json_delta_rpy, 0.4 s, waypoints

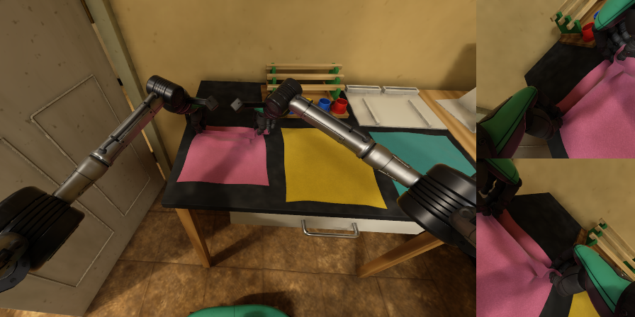R 636 -104 821, -1 0 -100, 100 10 -1, 0, tips 18 45 120, 23 58 126, 4 56 125, -13 51 122, -27 54 109. L 660 86 824, 0 0 -100, -95 32 0, 0, tips 15 -37 123, 22 -48 125, 5 -51 123, -13 -47 122, -28 -49 109. Base. Head -3 42. Camera 142 -4 1279, 64 -4 -77, -5 -100 1

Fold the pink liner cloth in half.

{"right": {"position": {"x": 4.8, "y": -4.5, "z": -1.0}, "thumb": {"thumb_x": 0.7, "thumb_y": 17.1, "thumb_z": -8.3}, "index": {"index_x": -3.0, "index_y": -18.0, "index_z": -7.0}, "middle": {"middle_x": 0.4, "middle_y": -6.7, "middle_z": -3.1}, "ring": {"ring_x": 0.0, "ring_y": -0.2, "ring_z": 0.0}, "little": {"little_x": 0.0, "little_y": -1.0, "little_z": 0.0}}, "left": {"position": {"x": 11.9, "y": 0.9, "z": -2.1}, "rotation": {"roll": 0.0, "pitch": 0.1, "yaw": 0.1}, "thumb": {"thumb_x": 3.3, "thumb_y": -23.8, "thumb_z": -10.1}, "index": {"index_x": -3.1, "index_y": 16.2, "index_z": -7.6}, "middle": {"middle_x": 0.0, "middle_y": 5.0, "middle_z": -2.0}, "ring": {"ring_x": 0.0, "ring_y": -0.6, "ring_z": 0.0}, "little": {"little_x": 0.1, "little_y": -0.8, "little_z": 0.5}}, "base": {"forward": -0.1, "left": 0.0, "turn_left": 0.0}}
